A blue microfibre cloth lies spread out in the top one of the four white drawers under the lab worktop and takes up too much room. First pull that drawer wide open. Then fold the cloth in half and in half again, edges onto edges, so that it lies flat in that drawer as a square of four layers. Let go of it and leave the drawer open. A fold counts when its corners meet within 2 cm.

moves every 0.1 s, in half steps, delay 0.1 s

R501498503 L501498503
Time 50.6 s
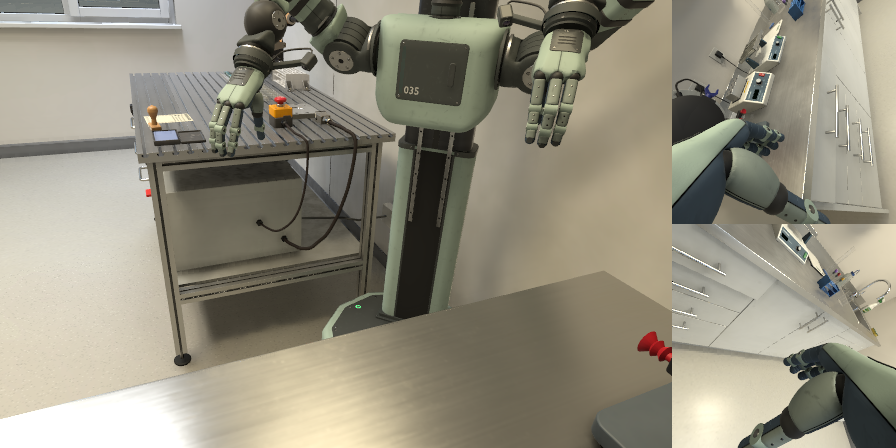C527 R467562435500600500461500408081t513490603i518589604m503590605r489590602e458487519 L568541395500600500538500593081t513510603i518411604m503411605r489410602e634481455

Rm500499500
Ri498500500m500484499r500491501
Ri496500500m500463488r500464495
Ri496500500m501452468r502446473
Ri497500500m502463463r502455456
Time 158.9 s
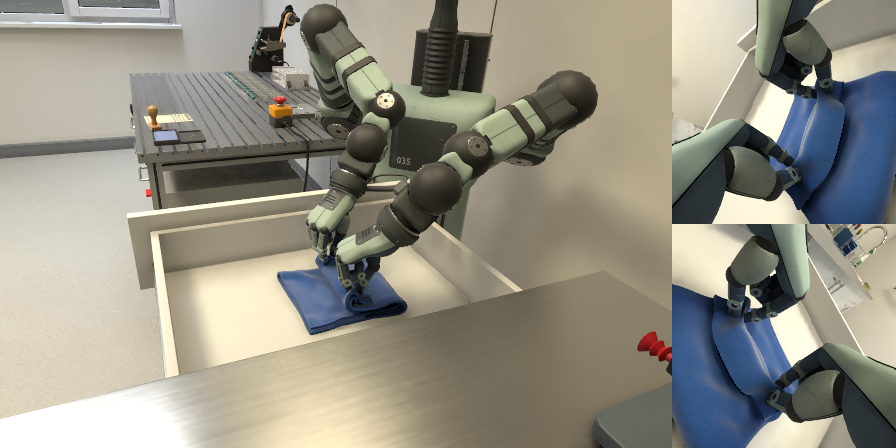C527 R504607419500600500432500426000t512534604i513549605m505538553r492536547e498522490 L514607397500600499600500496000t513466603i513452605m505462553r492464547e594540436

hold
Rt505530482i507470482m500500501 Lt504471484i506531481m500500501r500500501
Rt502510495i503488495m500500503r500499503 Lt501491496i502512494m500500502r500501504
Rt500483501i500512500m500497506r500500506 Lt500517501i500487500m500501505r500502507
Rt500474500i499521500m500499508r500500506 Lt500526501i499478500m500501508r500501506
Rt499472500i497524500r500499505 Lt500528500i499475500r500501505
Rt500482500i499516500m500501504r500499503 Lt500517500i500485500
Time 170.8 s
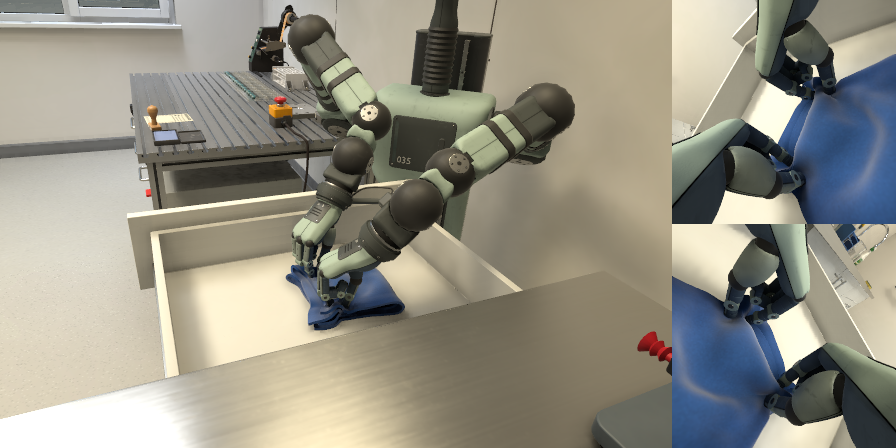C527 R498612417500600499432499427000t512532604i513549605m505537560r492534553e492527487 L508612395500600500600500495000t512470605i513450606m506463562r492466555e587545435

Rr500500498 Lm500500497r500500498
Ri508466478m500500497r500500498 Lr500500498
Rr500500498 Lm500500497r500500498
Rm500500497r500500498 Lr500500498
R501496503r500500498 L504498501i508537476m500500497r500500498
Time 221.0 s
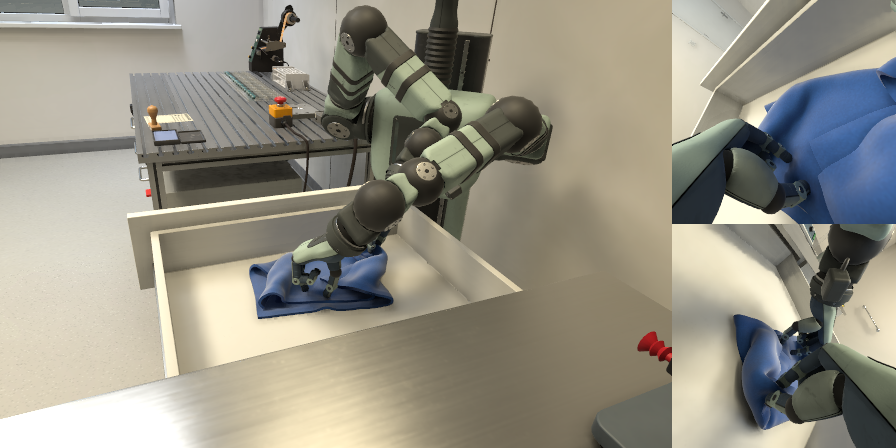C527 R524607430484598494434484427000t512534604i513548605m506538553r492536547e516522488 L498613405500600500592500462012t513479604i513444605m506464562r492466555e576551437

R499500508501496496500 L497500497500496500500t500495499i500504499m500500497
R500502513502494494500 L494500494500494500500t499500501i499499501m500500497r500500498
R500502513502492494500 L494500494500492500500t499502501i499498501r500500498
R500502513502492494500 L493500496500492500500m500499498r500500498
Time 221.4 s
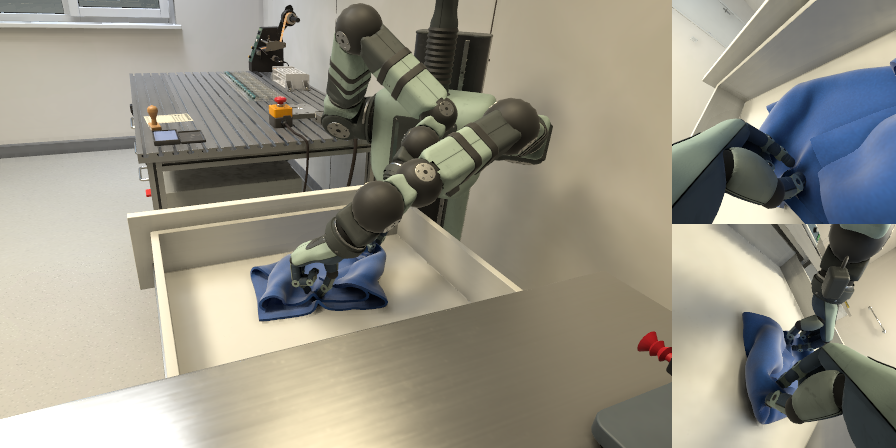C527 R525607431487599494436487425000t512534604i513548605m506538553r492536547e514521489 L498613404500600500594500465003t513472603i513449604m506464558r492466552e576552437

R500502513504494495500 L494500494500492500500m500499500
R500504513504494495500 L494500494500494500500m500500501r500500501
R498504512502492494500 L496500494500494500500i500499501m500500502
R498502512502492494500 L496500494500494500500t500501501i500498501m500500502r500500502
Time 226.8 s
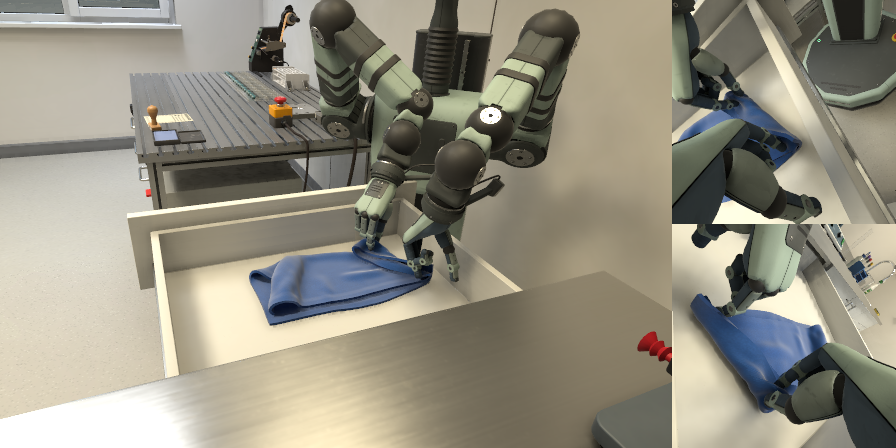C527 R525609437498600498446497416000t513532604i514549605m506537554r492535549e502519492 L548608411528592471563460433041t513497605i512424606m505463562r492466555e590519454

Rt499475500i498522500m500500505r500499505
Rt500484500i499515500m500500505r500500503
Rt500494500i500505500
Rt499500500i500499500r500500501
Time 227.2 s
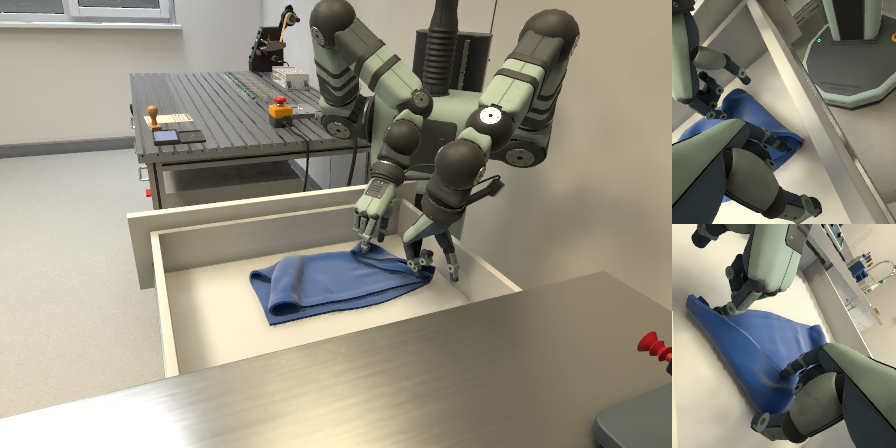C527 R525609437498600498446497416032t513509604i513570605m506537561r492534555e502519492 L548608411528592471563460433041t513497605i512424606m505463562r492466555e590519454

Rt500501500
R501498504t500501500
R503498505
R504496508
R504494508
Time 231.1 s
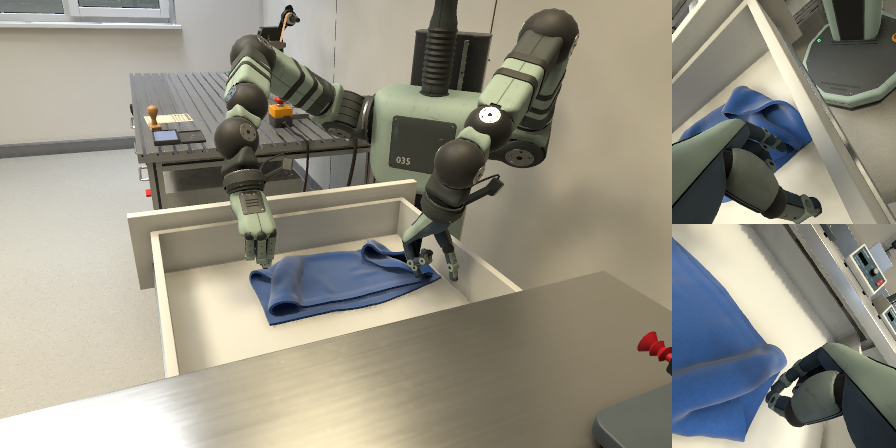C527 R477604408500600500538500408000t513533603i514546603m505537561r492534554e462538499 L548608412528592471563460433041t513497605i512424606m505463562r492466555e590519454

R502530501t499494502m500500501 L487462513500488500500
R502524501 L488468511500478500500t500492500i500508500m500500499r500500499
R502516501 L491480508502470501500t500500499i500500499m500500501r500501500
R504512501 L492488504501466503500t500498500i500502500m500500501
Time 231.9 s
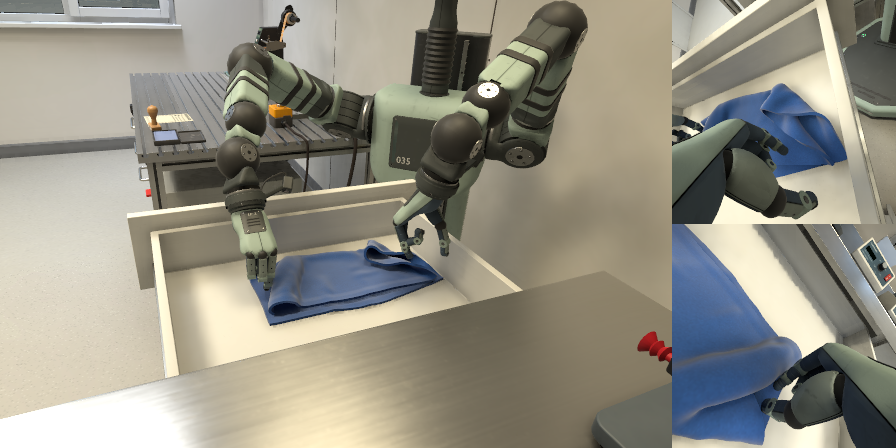C527 R477612407500600500538500408006t512527605i513552605m505537563r492534556e460541497 L543599414534592483583462459030t513490605i512432605m505463562r492466555e594516456

R501506503 L495494503500478500500t500501500i500499500m500500501r500500501
L497496503502484501500t500504501i499495501
L499498502
Lt500499500
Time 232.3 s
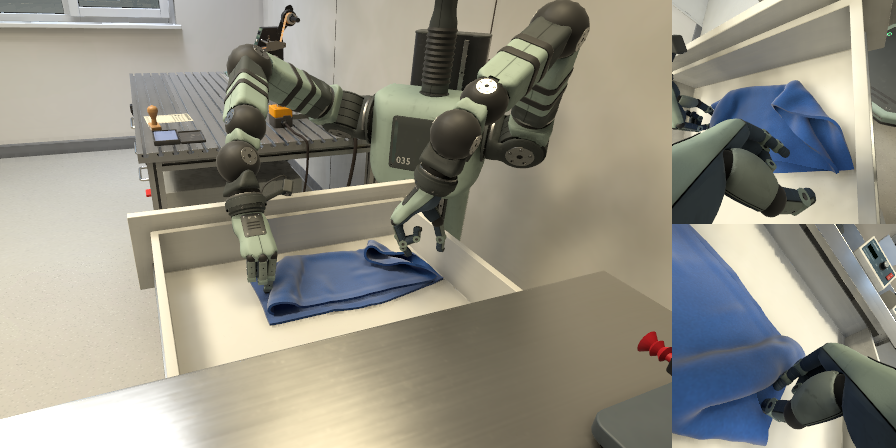C527 R477613407500600500538500408006t512527605i513552605m505537563r492534556e460542497 L542598415536593489588462472027t513488605i513434605m505464562r492466556e595516457

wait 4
R504498501 L504500501
hold
hold
hold
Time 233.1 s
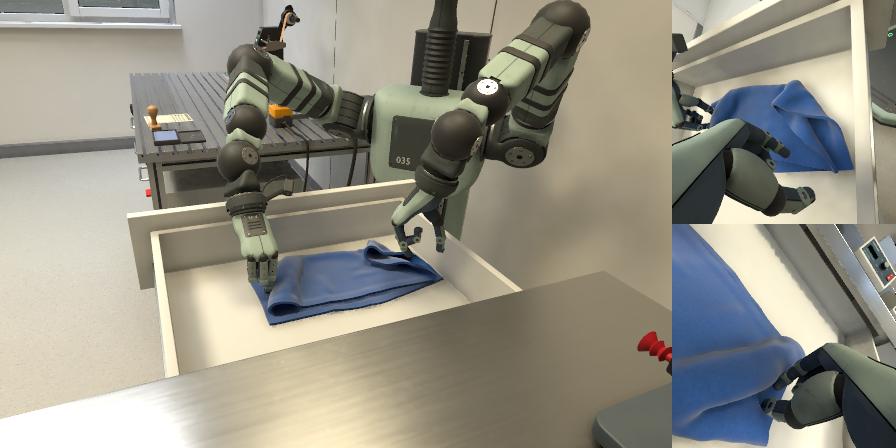C527 R478613407500600500538500408006t512527605i513552605m505537563r492534556e460542497 L543598415536593489588462472026t513487605i513434606m505464563r492466556e595516457

R501500503
R501502503
hold
R502502501
R502504501
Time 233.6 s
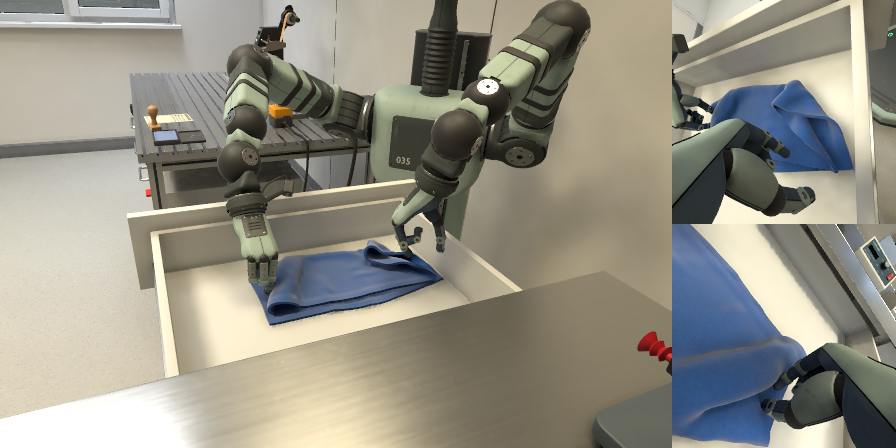C527 R478613407500600500538500408006t512527605i513552605m505537563r492534556e460542497 L543598415536593489588462472026t513487605i513434606m505464563r492466556e595516457

hold
R499502502
hold
R499502502t500499499
R496502499
R491502497
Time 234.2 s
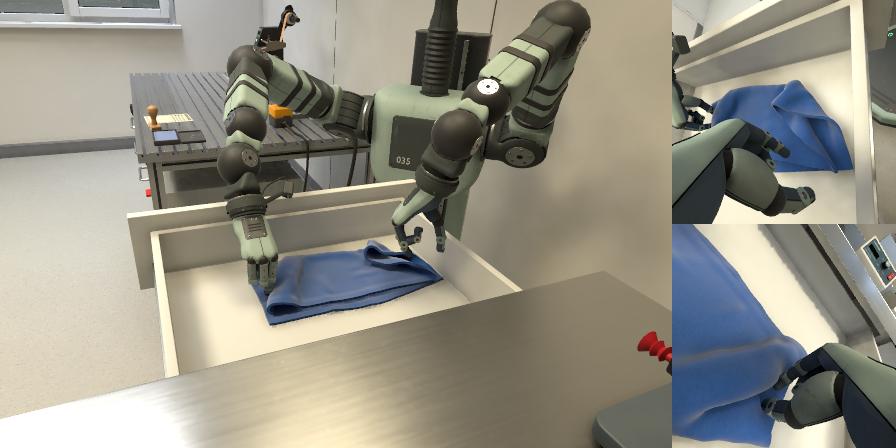C527 R478614407500600500538500408005t512527605i513552605m505537563r492534556e460542497 L543598415536593489588462472026t513487605i513434606m505464563r492466556e595516456

R485502495t500499500i500501500
R479502493
R475502492
R475502492
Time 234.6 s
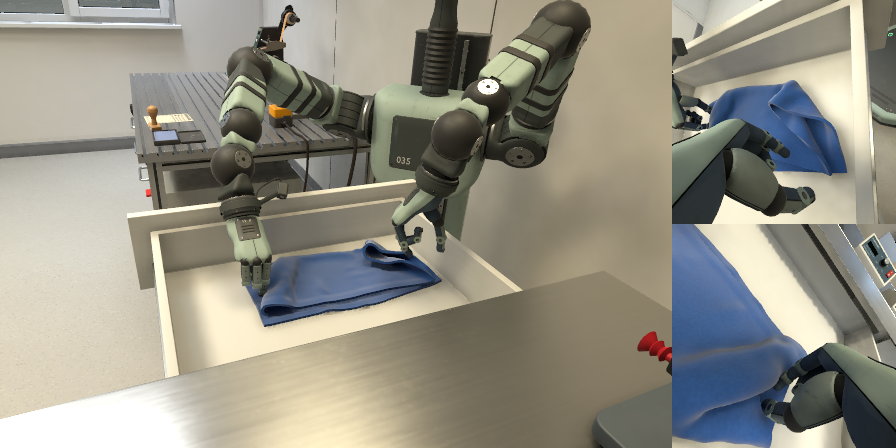C527 R475614406500600500538500408006t513526604i513552605m505537563r492534556e460543496 L543598415536593489588462472026t513487605i513434606m505464563r492466556e595516456

R478502490t500502500i500497500
R483502494t501507499i501492498m500500498r500500498
R487502496t501512497i502488496m500500497
Rt500509498i501492497r500500497
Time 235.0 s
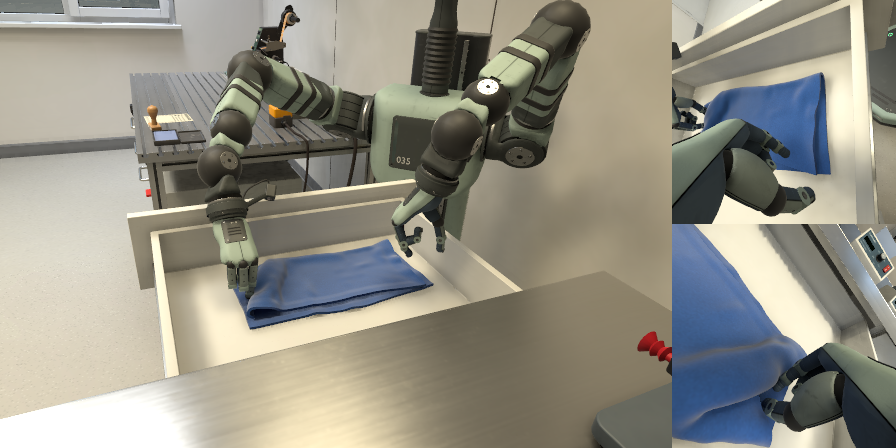C527 R470614404500600499538499408003t513528604i513549605m505537562r492534555e460545495 L543598415536593489588462472026t513487605i513434606m505464563r492466556e595516456

Rt500503499i501498499m500500497
Rt500501500i500499500r500500498
Rt500499500i500501500m500500497r500500498
Rt499498501i499501501
R499496502t499498501i499502501m500500499r500501499 L491498497501498504500
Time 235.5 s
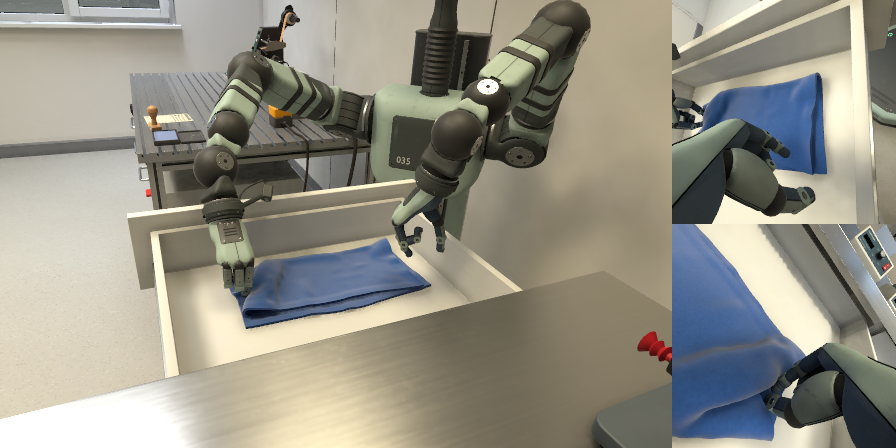C527 R469614404500600500538500408000t514531603i514546604m505537557r492534552e460545495 L543598415536593489588462472026t513487605i513434606m505464563r492466556e595516456

R497490501t499498501m500500501r500500501 L470498488501494511500
R498482499502500501500m500500502 L449500476502490518500t500499500i500502500
R501476503504500501500m500500503r500500502 L428500469504486527500t500494499i500507499m500500499r500500499
R503476505506500502500t500498500i500504500m500500502r500500504 L419500466506484532500t500499500i500502500m501500500
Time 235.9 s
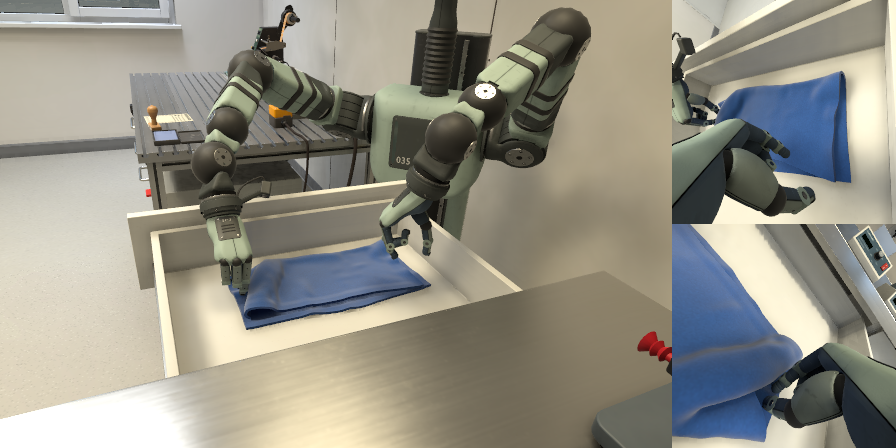C527 R468612404500600501538501408000t513529604i513548605m505537558r492534552e461544495 L534599411528596492592471476025t513487605i513435606m505464563r492466556e595519453

R502478507507500504500t500497500i499505500m500500502 L415500465506482534500t500496500i500503500m501500500
R503480509509500505500m500500502 L415502465506482534500t500496500i500505500m500500501
R503482509509500503500 L414504467506484534500m499500500
R504484514511500504500t500500501i500500501m500500502 L413508469503484535500t500494500i500506500
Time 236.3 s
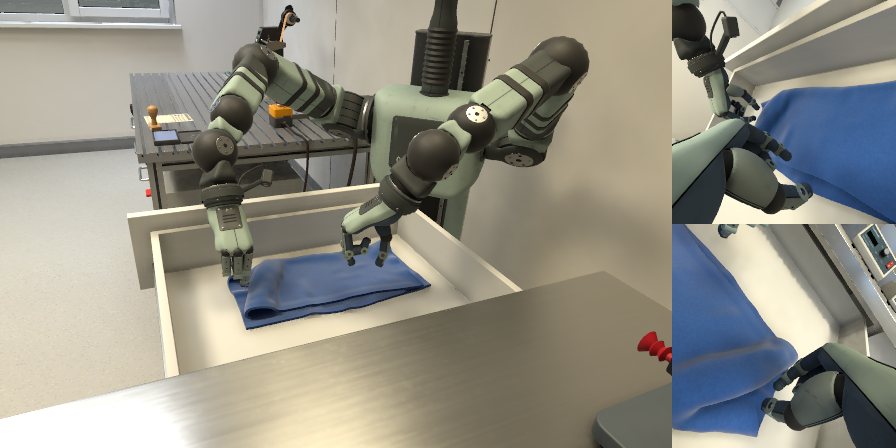C527 R469608405497600506538507408005t513527604i513552605m505537561r492534556e464541494 L515599404506600499599494487017t513482604i513441605m506464563r492466555e592528444

R504488518515500507500t501509498i501493498m500499500r500500499 L410514467501482534500t500496500i500505500
R505492523516500508500t500501500i500500501m500500501r500499500 L411518470501482534500t500496500i500505500
R506496527516500508500t500503500i500498500 L415520471501484534500t500496500i501506500
R506498525516500508500t500502501i500499501 L427520478499486527500t500496500i501506500
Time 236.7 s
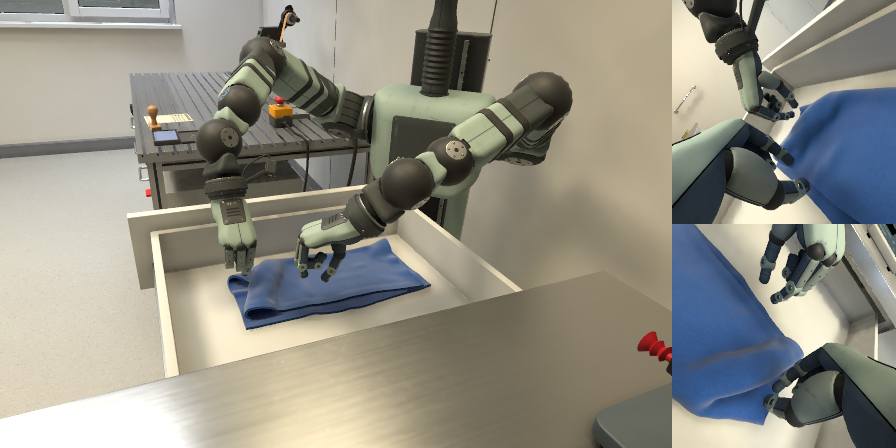C527 R469606409493598516538518409000t513530604i513550605m505536562r492534555e467538493 L496602398482598500598518499009t513477604i513447606m505464562r492466555e586541437

R506498521513500504500i501495500 L444514483499490521500t500496500i501506500
R504498514508500503500t500505500i501495500r500501500 L467508493499494515500t499496500i500506500
Rt500505500i501495500 L486504497t499496500i500506500
Ri500495500 Lt500496500i501505499
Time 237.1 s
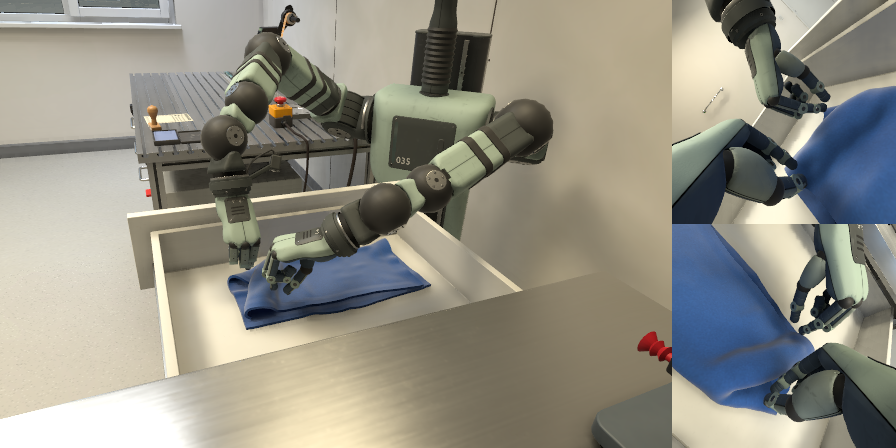C527 R469606413490597524537526411000t513534605i514546606m505537563r492534556e470536492 L485605394469595499595531505001t513473604i514453606m505464562r492466555e580551435

Rt501511496i502489496m500500499r500500499 Lt500495500
Rt503525488i505475487m500500497r500500497 L504498501t500495500i500502499
R500502500t502521491i504480491 L504502501t500495500
R501510498t501511496i501491496m500500497 L503508503t500494500
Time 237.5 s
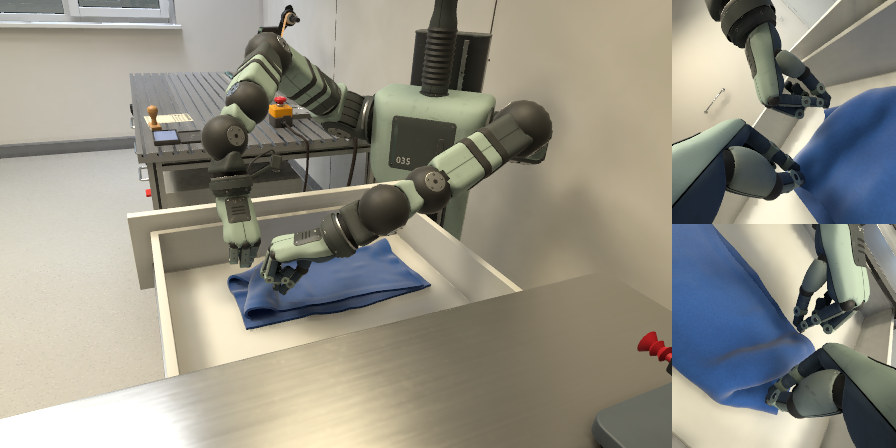C527 R469606413490597524537526411000t512536605i515542605m505537561r492534554e471535492 L485605394469595499595531505000t512469605i515460605m505464562r492466555e580552435

R501516496i502492497m500500497r500500498 L503518505t500496499i500501500
R501520498t502503498i501498499r500500498 L503524503t501498499i500499500
R499520502i501497499m500500497r500500498 L503526503i500499500
R501518503r500501498 L501520503t501494498i501505498m500500499r500500499
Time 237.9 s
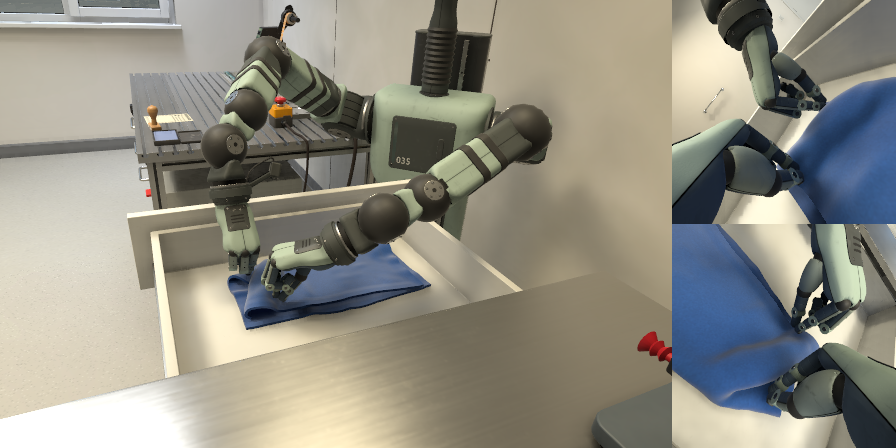C527 R469610412490597524537526411000t511536604i515544606m505537557r492534551e470537491 L485609394469595499595531505000t512468605i514458605m505464562r492466555e580553435

R501510503t502511497i502490496m500500499r500501499 L501514503m500500498r500500498
R503504503t504525489i505476487 L501506503t502481492i504521490m500500497r500500498
R501502503t506536478i507465475m500500499r500500499 L501502503t504469483i507532479r500500498
R501502503t507535477i506466474m500500498r500501498 L501500503t506464477i509536472m501500497r500500498
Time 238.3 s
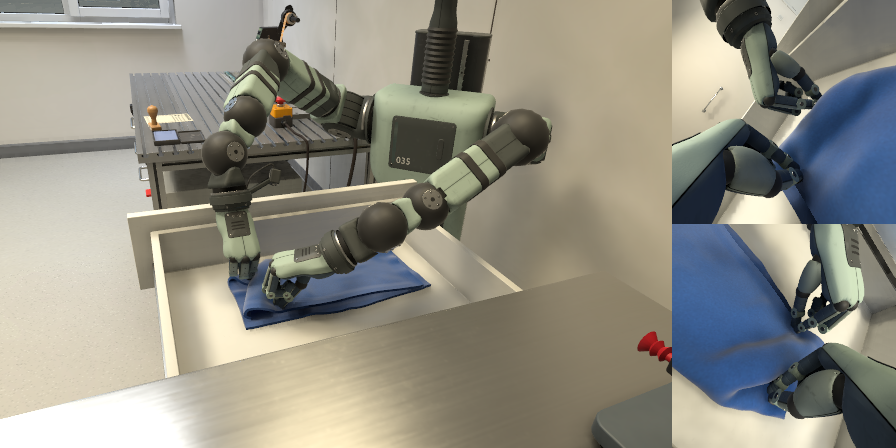C527 R469612412490597524537526411000t509540603i516541605m505537556r492535550e470538490 L485612395469595499595531505000t512466604i515460605m505464560r492466553e579555434

Rt510528481i506475480 Lr500500498
R501500503t509522486i503488490m500500499r500501498 L500500500t509476484i505519483m500500497r500500498
R501500503t508519488i500496498 L499502502t508484490i502509493m500500498r500500498
R501502503i501495496 L501502503m500500498r500500498
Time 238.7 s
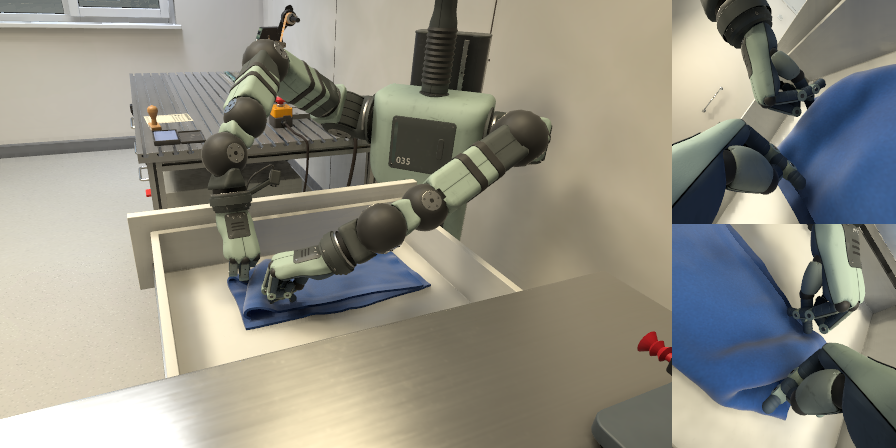C527 R469612412490597524537526411000t509552597i519519592m505540554r492536548e469539490 L484613394469595499595531505000t509449596i519481593m505461557r492466551e579556434

R499502504502500501500t508520488i502492494m500498500 Lt508485490i503511490m500500498r500500498
R494502504505500504500i502491492m500498500 L502500501i503514487m500500498r500499498
R487500506509500505500i502490491 L501502503t506486491m500501499
R480500510513500506500t507522487i503488489m500498500 L501502503t506487492i503512489r500499499
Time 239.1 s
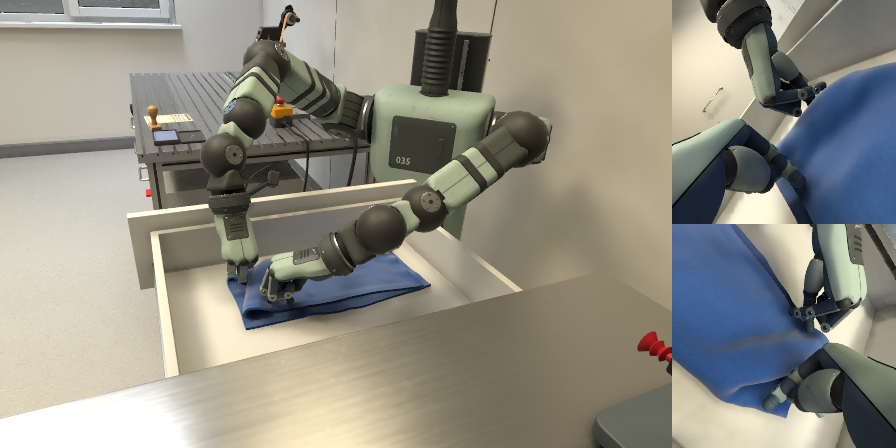C527 R468613413489596526537528411000t509552598i518522595m505542555r492536547e470539490 L484613394469595499595531505000t511447595i518479594m505458557r492465548e579556434

R476502515515500505500t507522486r500500499 Lt505488492m500501499r500499499
R477502518516500508500t508523485i503488489 L501500503
R478502520516500508500t509525483m500498500 L501502503m500501499
R483500524518500508500
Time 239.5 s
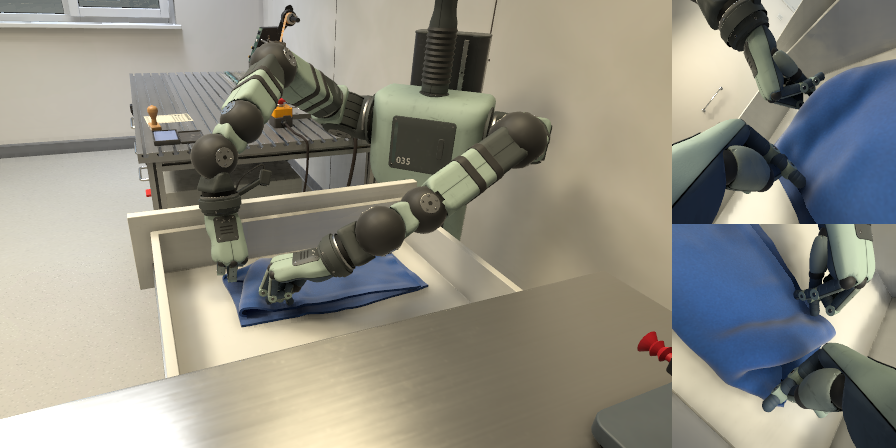C527 R463613416485592536535539415000t509551599i518521594m505542556r492536547e474540487 L484614395469595499595531504000t510446595i518479594m505458557r492464547e579556434

R488498523518500508500t508524484 L502502501
R491496520515500507500i503488489 Lt505489493
R495496515511500504500 L501502503
R499496510509500503500
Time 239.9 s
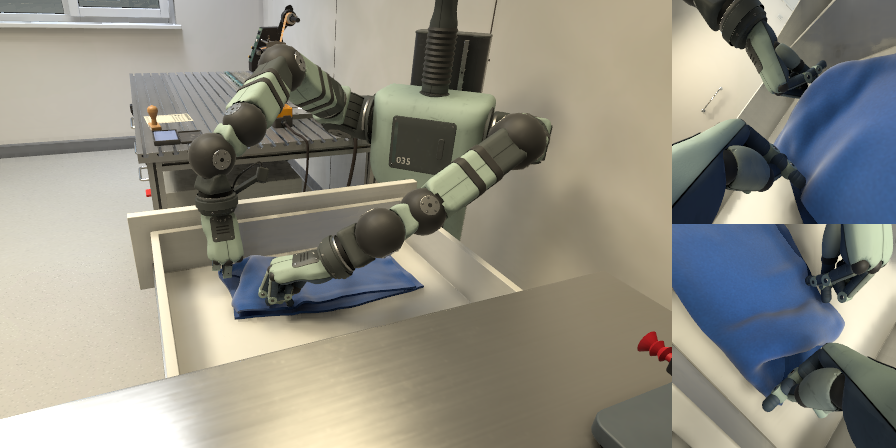C527 R460613420481586546533550420000t509551599i518521594m505543556r492536546e478540484 L484614394469595499595531505000t511446595i518480594m505458557r492464547e578557434

Rm501498500 L499502502
R501498503
hold
Rm500498500
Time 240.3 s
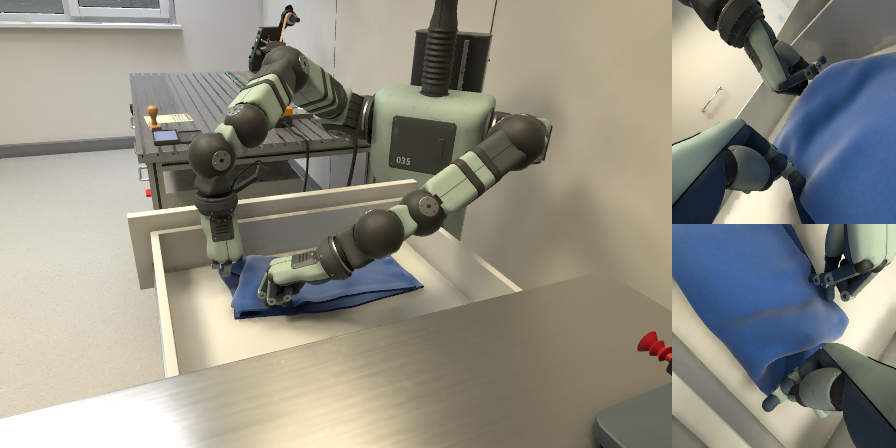C527 R460613421480585549533553422000t509551599i518521594m505543556r492536546e480540482 L484615395469595499595531505000t511446595i519480593m505457557r492464547e578557434

Li502510491
hold
hold
hold
Ri503489490 Li503511490
hold
hold
hold
hold
hold
hold
hold
hold
hold
hold
hold
hold
hold
hold
hold
Li502510491
hold
hold
Li503511490
hold
hold
hold
hold
hold
hold
hold
hold
hold
Ri502490491
hold
hold
Ri503489490
hold
hold
Li502510491
hold
hold
hold
Li503511490
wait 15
Li502510491
hold
hold
hold
Li503511490
Ri502490491
hold
hold
Ri503489490
hold
hold
hold
hold
hold
hold
hold
hold
hold
hold
hold
Li502510491
hold
hold
hold
Li503511490
hold
hold
hold
hold
hold
hold
hold
hold
hold
hold
Ri502490491
hold
hold
Ri503489490
Li502510491
hold
hold
hold
Li503511490
hold
hold
hold
hold
hold
hold
hold
hold
hold
hold
hold
hold
hold
hold
Li502510491
hold
hold
hold
Li503511490
hold
Ri502490491
hold
hold
R499480502i503489490 L504476501
R496460499498500499500m500499500 L508456501499502497500t505489492i502510491m500501500
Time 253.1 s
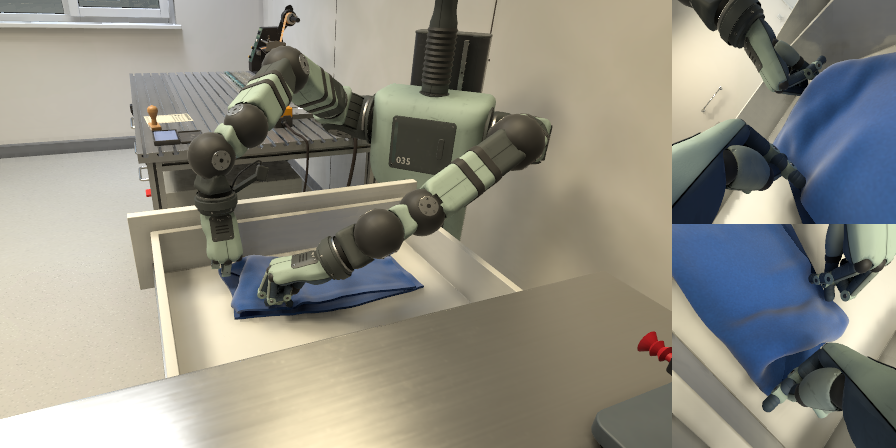C527 R460613421480585549533553422000t509552599i518521594m505543556r492536546e480540482 L484615395469595499595531505000t511446595i518480594m505457558r492464547e578557434

R494454487487500496500t505510494i500502501m500497501r500499502 L523448499500504494500t502500499i499498501m500502501r500501501
R493462477476500490500t502483504i496527511m500495504r500499504 L539456496499506489500t500525509i496473512m500504503r500502505
R489472471468500487500t503458506i494548512m500494506r500497506 L549464491500508487500t501545510i494452512
R487476468467500487500t500459505i494550510r500498506 L552470490501508485500t502544509i495449511m500504504r500501505
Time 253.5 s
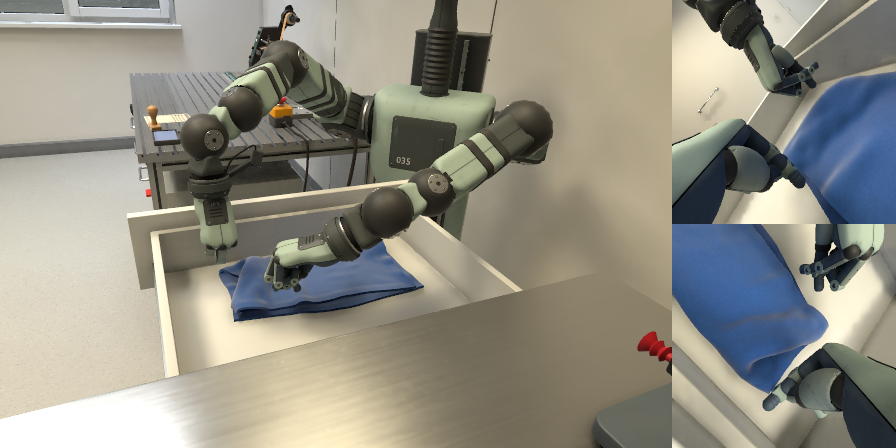C527 R459605418483589542534545418000t508550599i518523595m505542556r492535548e478538485 L488606394473596499596527502000t510449596i518477595m505459559r492465549e581551435

R489480469467500487500t505464504i497539505r500499505 L553472488501508485500t504535505m500502502r500500505
R491482472470502488500t504482499 L547474491500508487500t503516500i499484499m500502501
R494484479476502490500 L538480494499506489500r500500502
R496488486484500492500 L527486496
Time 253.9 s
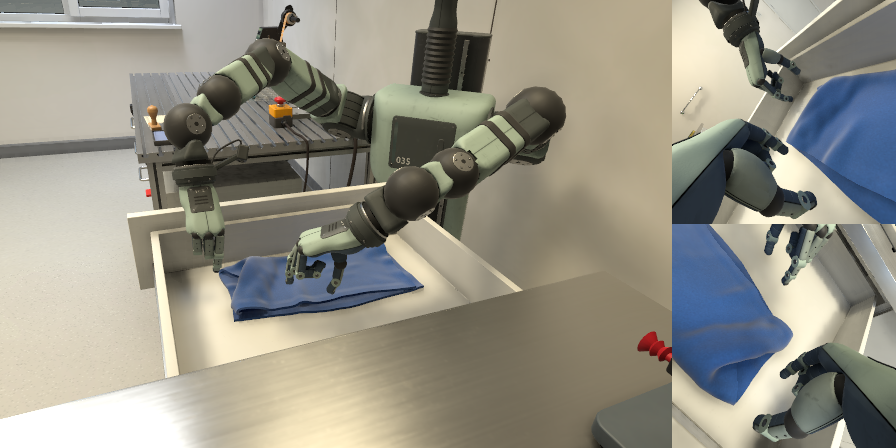C527 R456601410491598520537522410033t511509605i513572606m505537562r492533555e469538491 L498600391483598500598517497034t512492605i513428606m505463562r492466555e584546436

R498492493491500497500t500498500 L515492499499502496500
hold
hold
hold
